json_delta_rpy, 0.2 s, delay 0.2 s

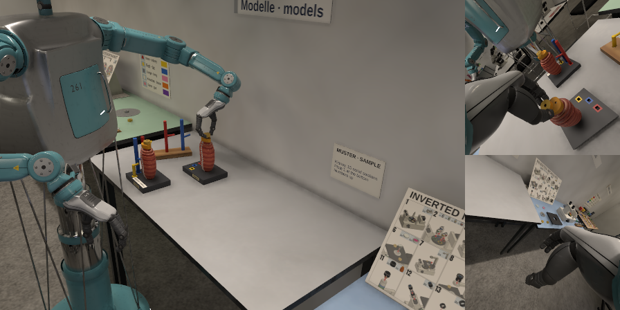R 367 -370 176, 1 0 -100, 100 0 1, 65, tips 15 7 125, 21 87 126, 4 87 125. L 393 343 192, 0 0 -100, 66 75 0, 20, tips 16 -28 124, 21 -63 126, 4 -63 125. Base. Camera 851 -1048 750, -22 89 -41, 97 25 0

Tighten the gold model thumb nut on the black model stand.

{"left": {"position": {"x": 0.2, "y": -0.4, "z": 0.0}, "rotation": {"roll": -0.1, "pitch": -0.1, "yaw": -8.1}, "grip": 0.05}}
